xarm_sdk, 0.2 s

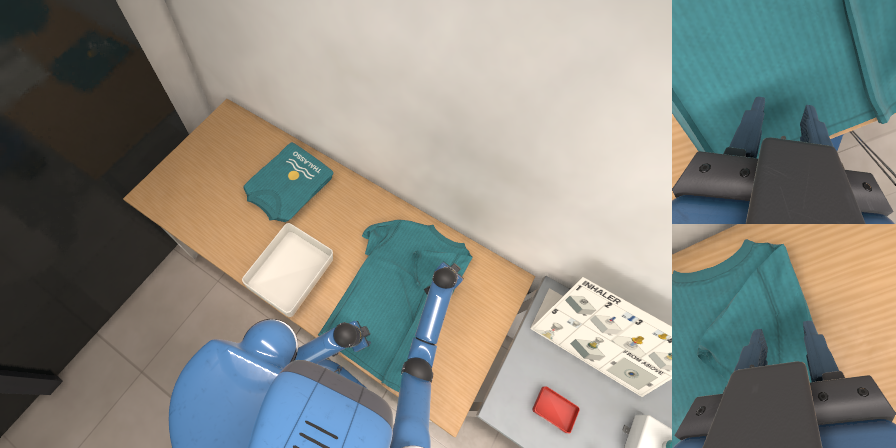R 736 -33 906, 53 -6 -85, -10 -99 0, 44. L 328 83 878, 29 -17 -94, -44 -90 2, 44. Base. Camera 88 7 2388, 32 27 -91, 64 -77 0
right.set_servo_cartesian([736.1, -33.0, 905.7, 179.8, -32.0, -5.7])
right.set_gripper_position(398)
left.set_servo_cartesian([327.6, 82.7, 878.0, 178.6, -19.8, -25.7])
left.set_gripper_position(394)
base.move(0.0, 0.0, 0.0)

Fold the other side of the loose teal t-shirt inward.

right.set_servo_cartesian([736.3, -33.3, 905.4, 179.8, -31.9, -5.7])
left.set_servo_cartesian([328.1, 82.3, 878.1, 178.6, -19.7, -25.8])
base.move(-0.3, -1.9, 6.8)
